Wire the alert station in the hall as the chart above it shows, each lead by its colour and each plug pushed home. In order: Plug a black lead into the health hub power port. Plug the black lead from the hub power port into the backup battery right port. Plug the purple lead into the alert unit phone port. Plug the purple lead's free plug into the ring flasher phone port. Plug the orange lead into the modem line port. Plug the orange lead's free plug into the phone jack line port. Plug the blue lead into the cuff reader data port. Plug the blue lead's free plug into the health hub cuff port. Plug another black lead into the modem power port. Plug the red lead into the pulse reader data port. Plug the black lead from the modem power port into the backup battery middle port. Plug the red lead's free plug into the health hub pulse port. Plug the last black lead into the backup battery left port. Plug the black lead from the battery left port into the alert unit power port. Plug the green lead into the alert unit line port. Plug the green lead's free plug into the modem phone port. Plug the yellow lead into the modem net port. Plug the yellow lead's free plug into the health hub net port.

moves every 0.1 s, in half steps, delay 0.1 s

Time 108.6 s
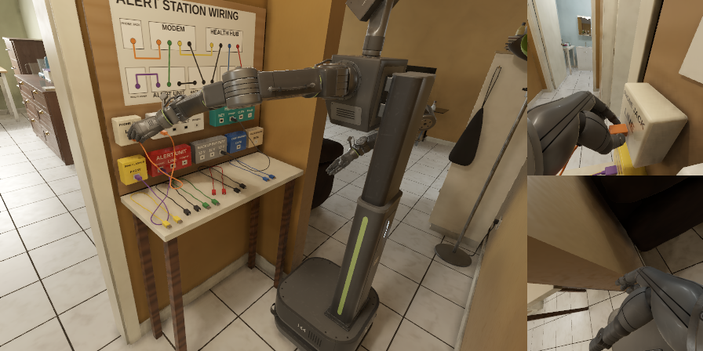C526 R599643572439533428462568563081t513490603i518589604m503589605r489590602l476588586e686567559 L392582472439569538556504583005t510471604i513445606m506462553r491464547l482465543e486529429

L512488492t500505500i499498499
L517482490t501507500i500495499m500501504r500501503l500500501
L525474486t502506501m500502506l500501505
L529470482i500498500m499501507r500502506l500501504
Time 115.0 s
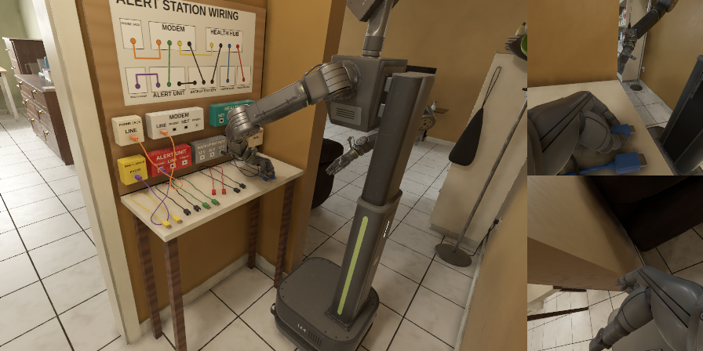C526 R599643573439533428462568563081t513490603i518589604m503589605r489590602l476588586e686567560 L516639531553575461441500420005t512473605i513447606m505464562r491467555l482467550e485563472

L501484497t501486495i502513495m500500498r500500498l501499498
L501474497t502480492i503518492m500500497e489480496
L500462500i503517493m500500497r500500497
L498458501i503518493m500500497l500500498
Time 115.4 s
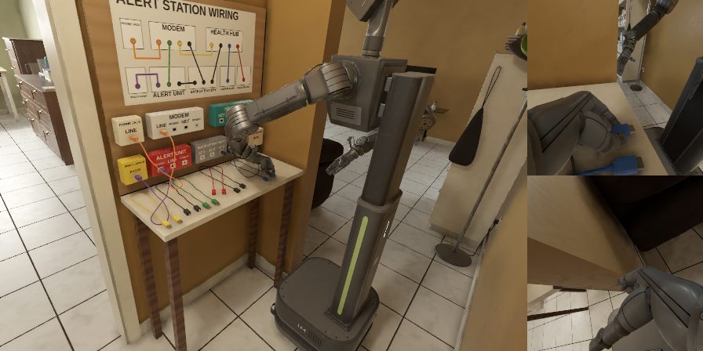C526 R599643572439533428462568563081t513490603i518589604m503590605r489590602l476588586e686567560 L516636531553575461441500420003t513471604i513448605m505464560r491467554l482467548e484562471

L498468501m500500497r500500498
Lr500500498l500500498
Lm500500497r500500498
hold
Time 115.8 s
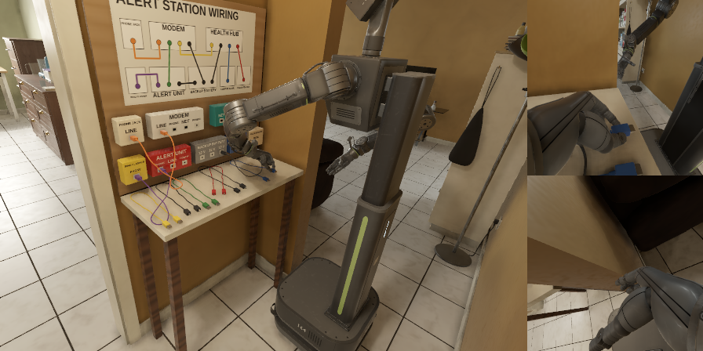C526 R599643572439533428462568563081t513490603i518589604m503590605r489590602l476588586e686567559 L516631531553575461441500420003t513471604i513448605m506464557r492467551l482467546e482558470

Lt502482493m500500498r500500498l500499498
L503496501502496499500
L509474514508484498500m500499498r500499498
L516448530518466496500
L523418549528450494500
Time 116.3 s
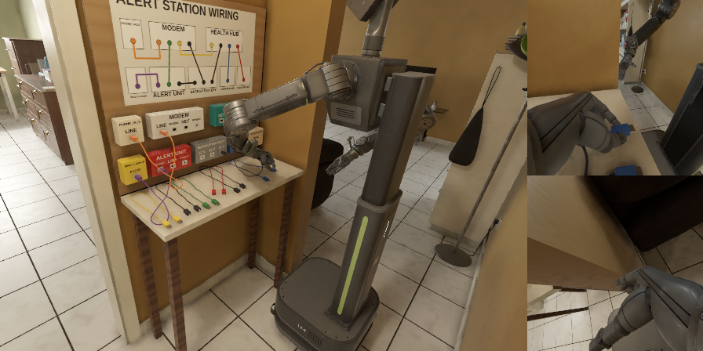C526 R599643573439533428462568563081t513490603i518589604m503589605r489590602l476588586e686567560 L516630532555576464443502418003t513471604i513448605m506463554r492467549l482466544e482558469

L528400560534438488500e497478424
L529386571539432484500
L525382577539428480500r500499499l500499499
L519382582539428475500
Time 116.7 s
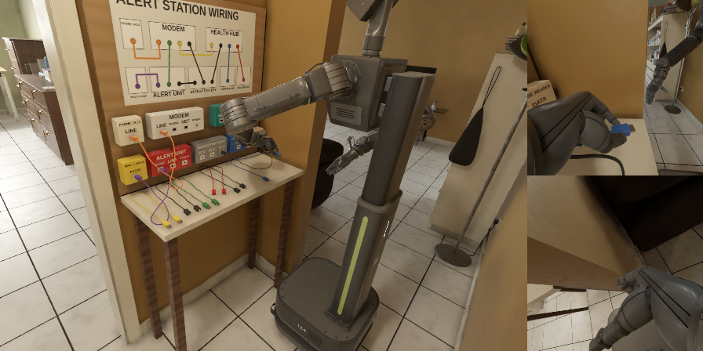C526 R599643572439533428462568563081t513490603i518589604m503589605r489590602l476588586e686567559 L521613544565576500475521406003t513471604i513448605m506462553r492466548l482466544e481554456

L512382583538430469500e530546464
L494380578538434464500e542568472
L477378568539436460500
L450382548540440457500
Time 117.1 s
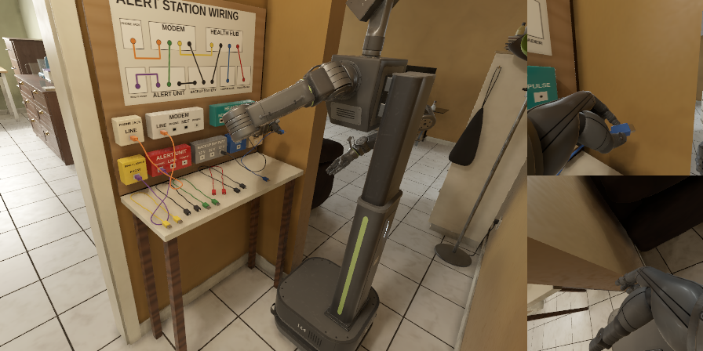C526 R599643572439533428462568563081t513490603i518589604m503589605r489590602l476588586e686567560 L523591561567559545521543412003t513471604i513448605m506462553r492465547l481465543e486559450

L425396524538444458500r500499499
L392428495528448469500
L370456473517452483500
L358476456506456495500
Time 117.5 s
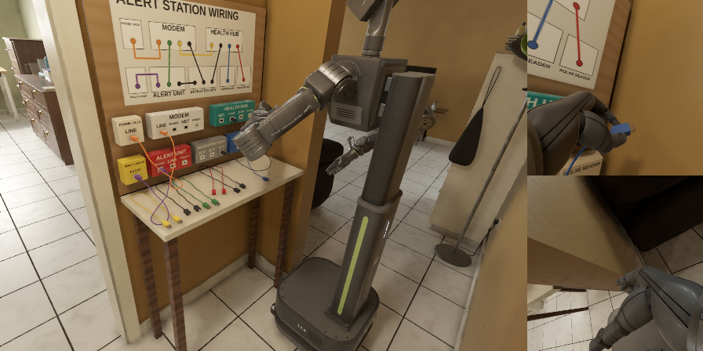C526 R599643573439533428462568563081t513490603i518589604m503589605r489590602l476588586e686567560 L510571567556531577559550437003t513471604i513448605m506462553r492464547l481465543e495572445

L356484446502460499500
L358482436499462503500
L365482429500464504500
L388484416504466500500
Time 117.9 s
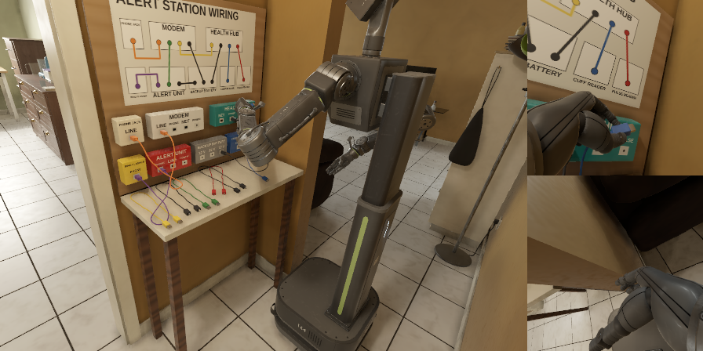C526 R599643572439533428462568563081t513490603i518589604m503589605r489590602l476588586e686567560 L483567558535529589573550455003t513471604i513448605m506462553r492464547l481465543e499570436

L411492405511466495500
L433496403519462493500
L443496407523458493500
L455496422521458497500
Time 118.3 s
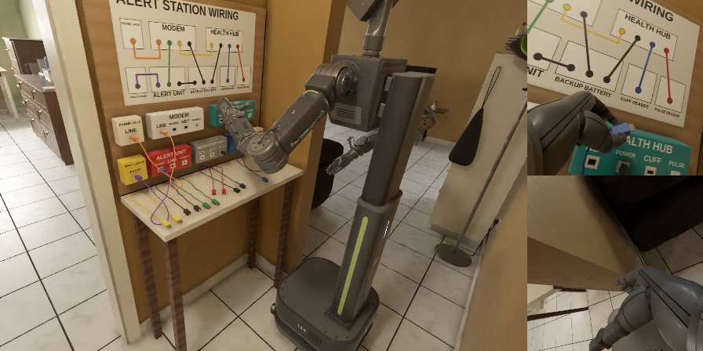C526 R599643572439533428462568563081t513490603i518589604m503589605r489590602l476588586e686567560 L465565543516523596582551474003t513471604i513448605m506462553r492464547l481465543e508574428

L463494440517462499500
L478496466511474499500
L489498485
hold
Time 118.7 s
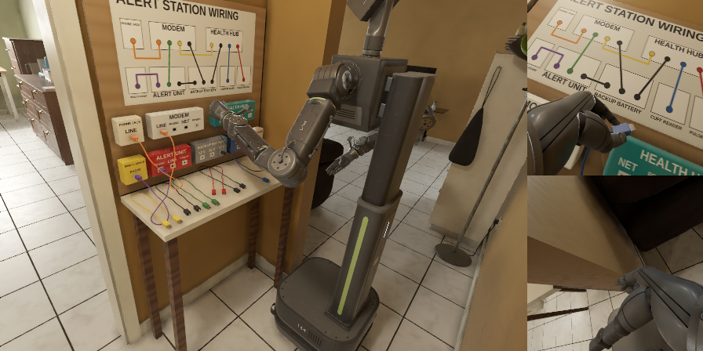C526 R599643572439533428462568563081t513490603i518589604m503589605r489590602l476588586e686567560 L457563531494512599586552498003t513471604i513448605m506462553r492464547l481465543e521583428

L499500498500498500500
hold
hold
hold
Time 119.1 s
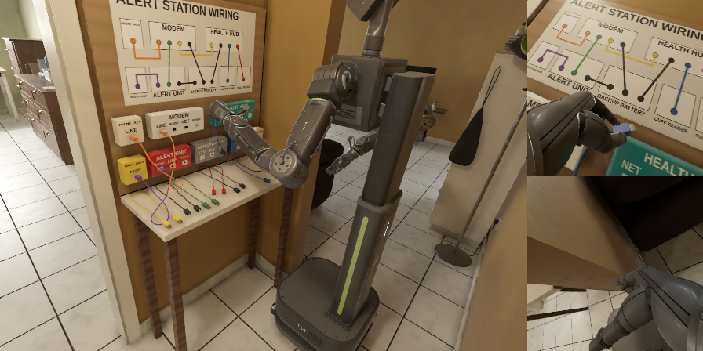C526 R599643572439533428462568563081t513490603i518589604m503589605r489590602l476588586e686567560 L457563531492512599586551501003t513471604i513448605m506462553r492464547l481465543e522583428

B500495500
B500486500
B500474500
B501463499
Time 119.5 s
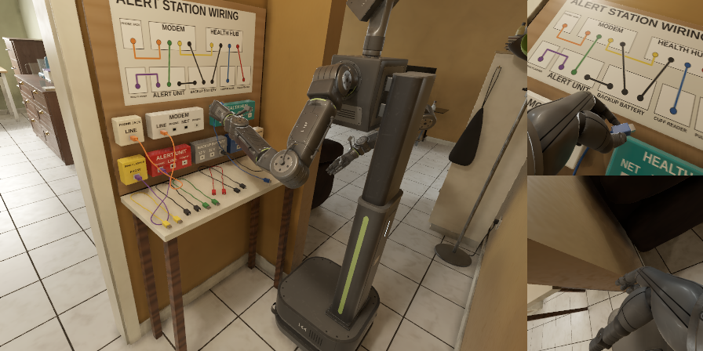C526 R600642574439533428462568563081t513490603i518589604m503589605r489590602l476588586e687567562 L458563532492512599586551501003t513471604i513448605m506462553r492464547l481465543e524583430

B501453499
B501446500
B501442500
B501439499
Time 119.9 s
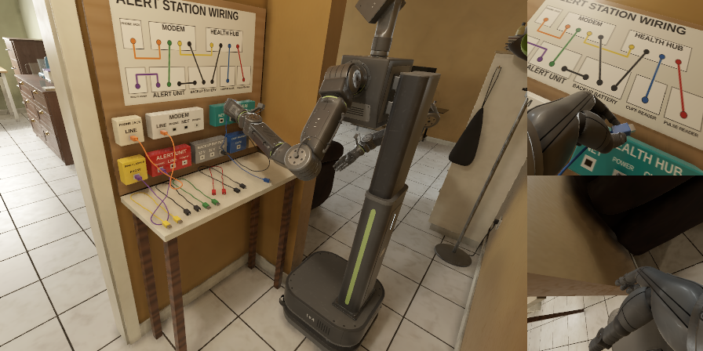C526 R613643589439533428462568563081t513490603i518589604m503589605r489590602l476588586e700567576 L471563547492512599586551500003t513471604i513448605m506462553r492464547l481465543e536583445

B501438499
B501441499
B500446499
B500452500
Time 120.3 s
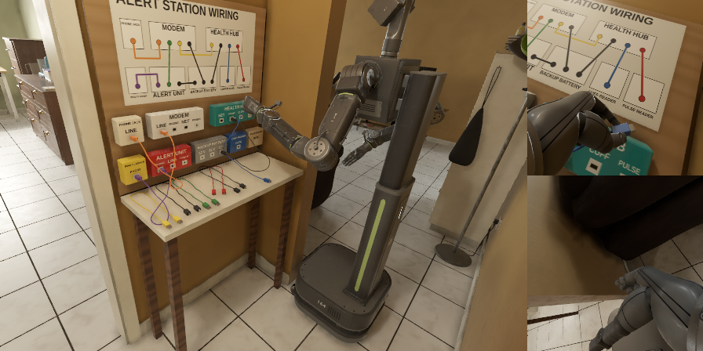C526 R631643609439532428462568563081t513490603i518589604m503589605r489590602l476588586e718567596 L489563568493512599586552500003t513471604i513448605m506462553r492464547l481465543e554583465

B501461500
B501471500
B500483500
hold
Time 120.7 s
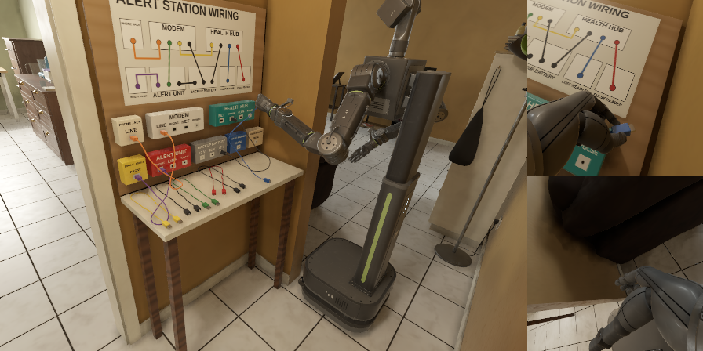C526 R643643623439532428462568563081t513490603i518589604m503589605r489590602l476588586e730567609 L501563582493512599586552500003t513471604i513448605m506462553r492464547l481465543e566583478

hold
hold
hold
hold
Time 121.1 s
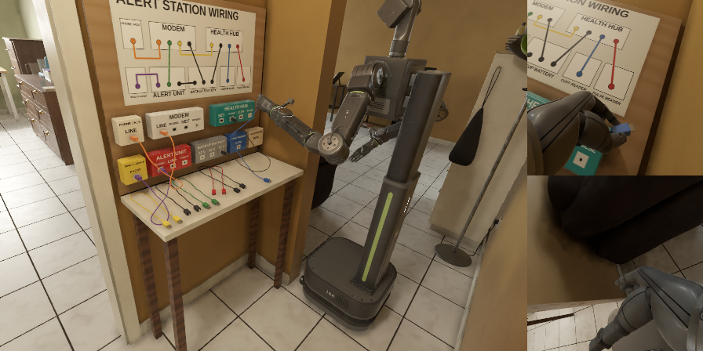C526 R644642623439533428462568563081t513490603i518589604m503589605r489590602l476588586e731567610 L501563581493512599586551500003t513471604i513448605m506462553r492464547l481465543e567583479

hold
hold
hold
hold
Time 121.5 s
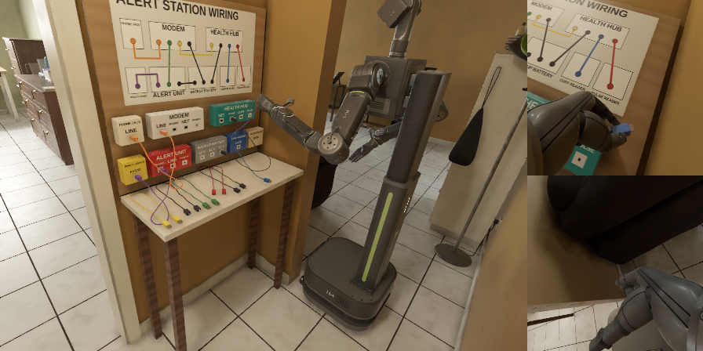C526 R644643623439533428462568563081t513490603i518589604m503589605r489590602l476588586e731567610 L502563582493512599586551500003t513471604i513448605m506462553r492464547l481465543e567583479

hold
L502512490506482499500
L504524480511464499500
L504532467511444499500
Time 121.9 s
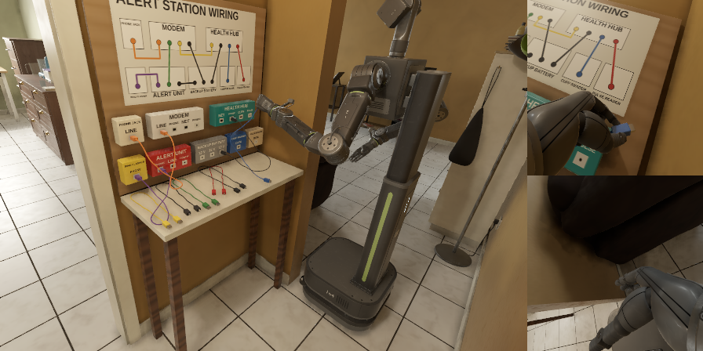C526 R644643623439533428462568563081t513490603i518589604m503589605r489590602l476588586e731567610 L501564581490511599586551503003t513471604i513448605m506462553r492464547l481465543e568585480

L505532458505432497500
L502530448499422494500e605546563
L501530440491420486500e586534561
L495534434487424473500e562524553
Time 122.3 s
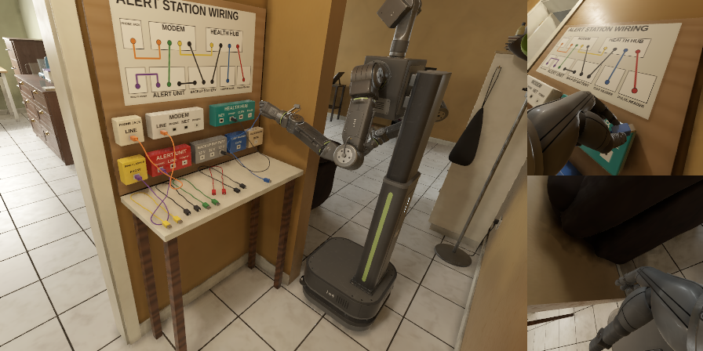C526 R644643623439533428462568563081t513490603i518589604m503590605r489590602l476588586e731567610 L501569574453508588578549538003t513471604i513448605m506462553r492464547l481465543e588596491

L494546430485434458500e531514534
L501578442483450446500e510502507
L513612456484468437500e505498497
L514632465486476432500
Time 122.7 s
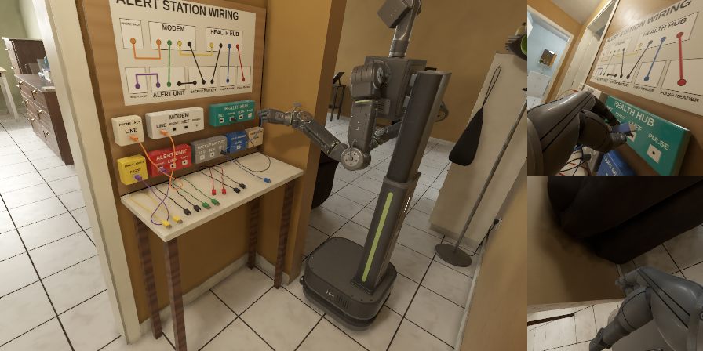C526 R644643623439533428462568563081t513490603i518589604m503589605r489590602l476588586e731567610 L500579561425528560566538565003t513471604i513448605m506462553r492464547l481465543e596599497

L508638465486480432500
L483626477485480434500
L456612492487482440500
L432584516491488453500
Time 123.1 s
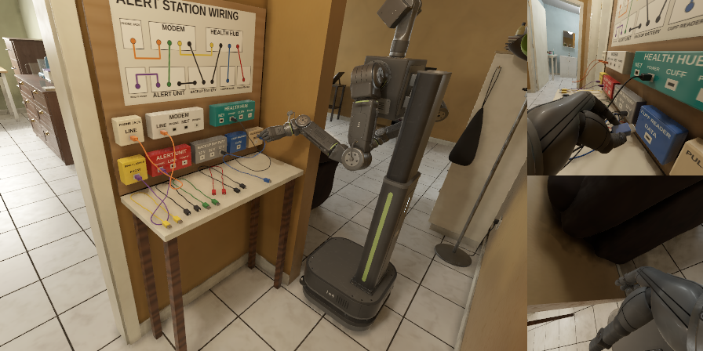C526 R644643623439533428462568563081t513490603i518589604m503589605r489590602l476588586e731567610 L501604555437562546568515572003t513471604i513448605m506462553r492464547l481465543e595599498

L423558534495494467500e429506580
L430538539498498481500
L445528534498498490500
L470516521
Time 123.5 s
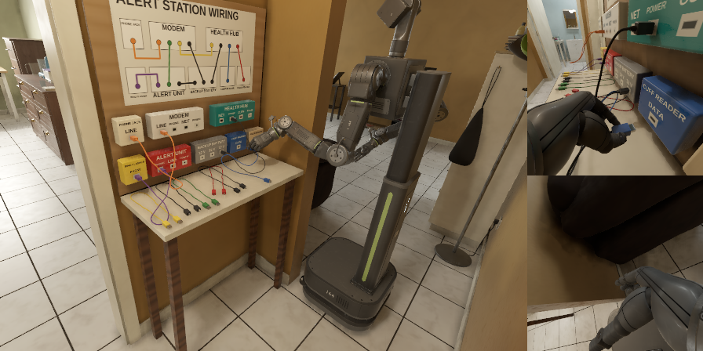C526 R644643623439533428462568563081t513490603i518589604m503589605r489590602l476588586e731567610 L489618559451577541566502576003t513471604i513448605m506462553r492464547l481465543e583600511

L486506509
hold
hold
hold
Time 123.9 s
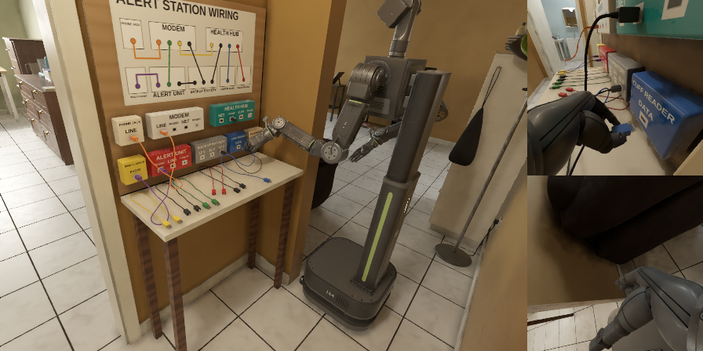C526 R644643623439533428462568563081t513490603i518589604m503589605r489590602l476588586e731567610 L485620562452578540565502576003t513471604i513448605m506462553r492464547l481465543e579600515

L487496501500496500500
L478494506500492500500
L476494509499492498500
L482496508
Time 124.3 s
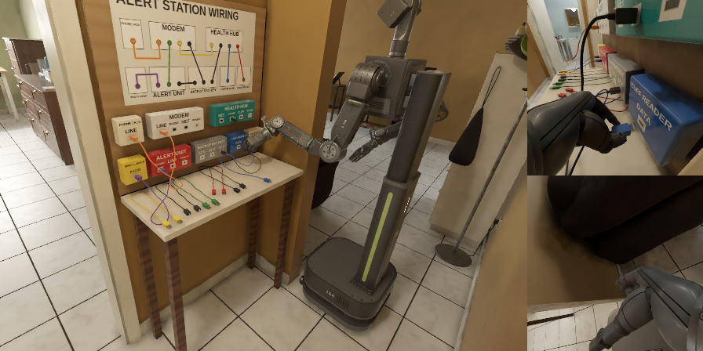C526 R644643623439533428462568563081t513490603i518589604m503589605r489590602l476588586e731567610 L482619563451578538563502578003t513471604i513448605m506462553r492464547l481465543e577600517

L491498504500498500500
hold
hold
L498498501
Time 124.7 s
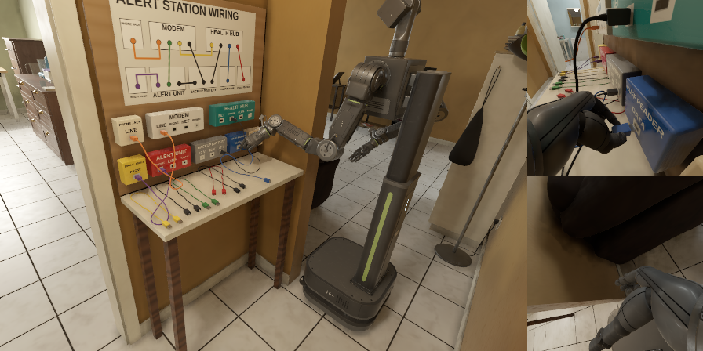C526 R644643623439533428462568563081t513490603i518589604m503589605r489590602l476588586e731567610 L480619564450578537562502579003t513471604i513448605m506462553r492464547l481465543e575599519

hold
L495498504
L495498504
L494498507500496500500
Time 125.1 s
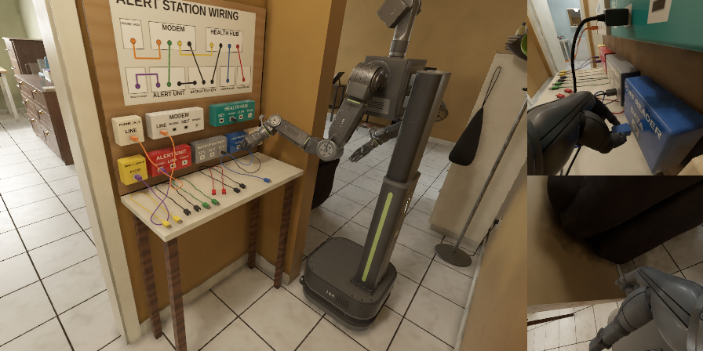C526 R644643623439533428462568563081t513490603i518589604m503589605r489590602l476588586e731567610 L480619564450578537562502579003t513471604i513448605m506462553r492464547l481465543e575599520

L494498507500494500500
L495500504500494500500
hold
hold
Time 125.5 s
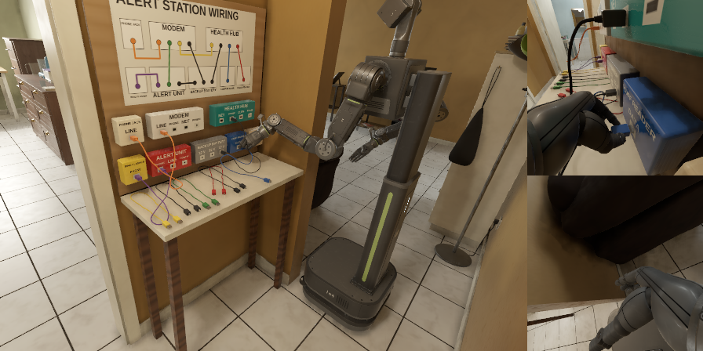C526 R644643623439533428462568563081t513490603i518589604m503589605r489590602l476588586e731567610 L479619565449578536559502581003t511471604i513448605m506462553r492464547l481465543e574599522

L496500506502494504500
L493500510504490505500t504480492i504520492
L493502512504488505500
L491502513504490505500
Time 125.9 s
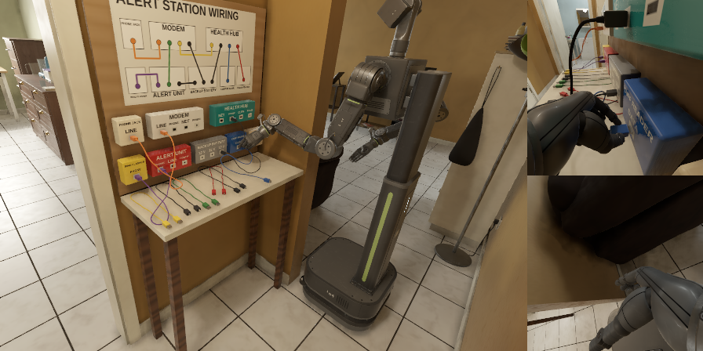C526 R644643623439533428462568563081t513490603i518589604m503589605r489590602l476588586e731567610 L479619566446577535556501583002t510470603i519448605m506462553r492464547l481465543e574599524

L491504513502492504500
L494502511502494504500t505490496i493516493
L495502509501496502500
Lt507492497i495518492
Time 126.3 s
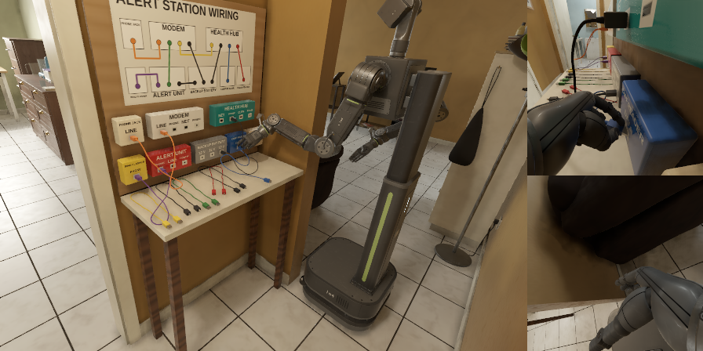C526 R644643623439533428462568563081t513490603i518589604m503589605r489590602l476588586e731567610 L477618567442575533551502586000t506460600i519450606m506462553r492464547l481465543e574598527

hold
hold
L499500498500500500500
hold
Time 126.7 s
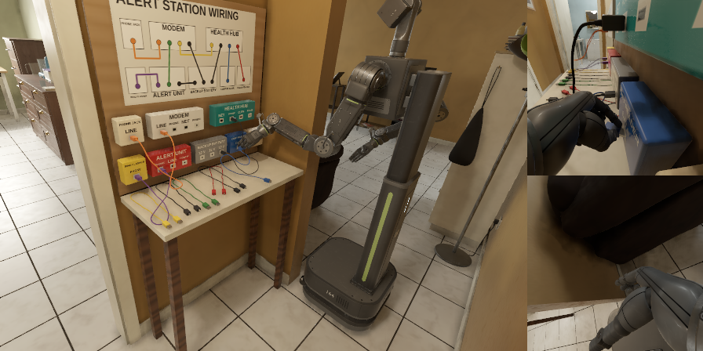C526 R644643623439533428462568563081t513490603i518589604m503589605r489590602l476588586e731567610 L477618567442575532551502586000t503460599i516449606m506462553r492464547l481465543e573598528

hold
hold
L499500498500500500500
hold
